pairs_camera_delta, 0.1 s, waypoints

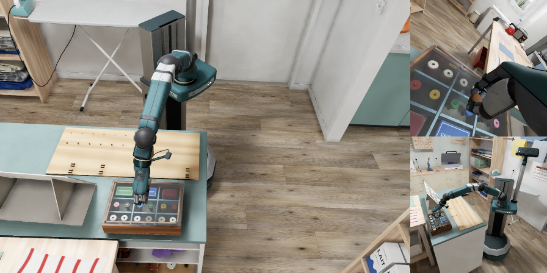R -226 231 1170, -3 69 72, -21 70 -68, 15, tips 16 31 124, 22 60 125, 3 62 126. Base. Camera 1133, 6 -68 -73

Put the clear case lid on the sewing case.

position x=+1 y=+0 z=+1 rotation rx=+0.3 ry=+0.6 rz=+0.1 grip=-14 thumb thumb_x=+3 thumb_y=+25 thumb_z=-9 index index_x=-2 index_y=-15 index_z=-6 middle middle_x=+1 middle_y=-10 middle_z=-4 | base forward=+0 left=+0 turn_left=+0.0
